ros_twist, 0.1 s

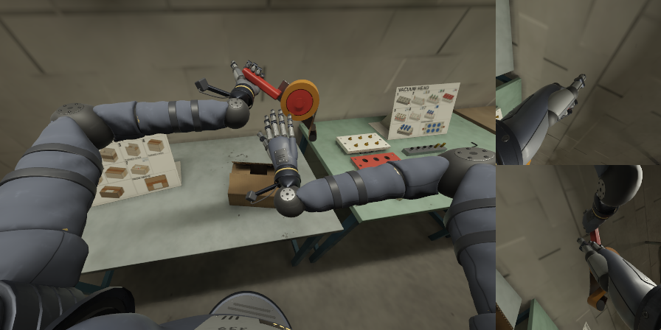R 565 -27 1153, 87 -18 -47, 49 43 76, 30, tips 57 103 74, 26 143 97, 4 153 102, -18 145 97, -40 123 85. L 702 78 1371, 64 -34 68, -76 -28 58, 0, tips 67 -94 80, 22 -53 80, 5 -46 74, -12 -43 72, -29 -50 76. Base. Head 9 47. Camera 130 13 1511, 67 11 -73, 16 -99 0

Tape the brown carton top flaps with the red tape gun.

right_twist: {linear: {x: 0.015, y: 0.086, z: -0.157}, angular: {x: 0.28, y: 0.58, z: -0.10}}
right_gripper: {position: 0.029}
right_thumb: {thumb_x: -0.011, thumb_y: 0.004, thumb_z: -0.001}
right_index: {index_x: 0.000, index_y: 0.000, index_z: 0.000}
right_middle: {middle_x: 0.000, middle_y: 0.000, middle_z: 0.000}
right_ring: {ring_x: 0.000, ring_y: 0.000, ring_z: 0.000}
right_little: {little_x: -0.002, little_y: -0.012, little_z: 0.010}
left_twist: {linear: {x: 0.031, y: 0.028, z: 0.126}, angular: {x: 0.13, y: -0.03, z: 0.00}}
left_gripper: {position: 0.000}
left_thumb: {thumb_x: 0.000, thumb_y: 0.000, thumb_z: 0.000}
left_index: {index_x: 0.000, index_y: 0.000, index_z: 0.000}
left_middle: {middle_x: 0.000, middle_y: 0.000, middle_z: 0.000}
left_ring: {ring_x: 0.000, ring_y: 0.000, ring_z: 0.000}
left_little: {little_x: 0.000, little_y: 0.000, little_z: 0.000}
cmd_vel: {linear: {x: 0.000, y: 0.000}, angular: {z: 0.00}}
head: {pan: 0.00, tilt: 0.00}
